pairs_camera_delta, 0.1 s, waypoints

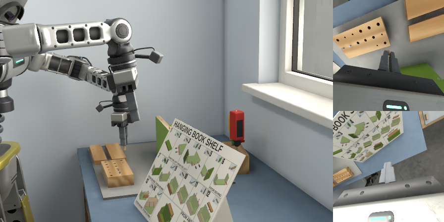R -77 12 1157, 20 96 21, 1 22 -98, 0. L -159 116 1771, 4 98 22, 28 -22 93, 6. Base. Camera 613, -3 -98 -22

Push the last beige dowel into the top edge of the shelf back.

R: position x=+0 y=+0 z=+0 | L: position x=+60 y=-60 z=+40 rotation rx=+0.0 ry=+0.2 rz=+0.2 grip=-6 | base forward=+0 left=+0 turn_left=+0.0
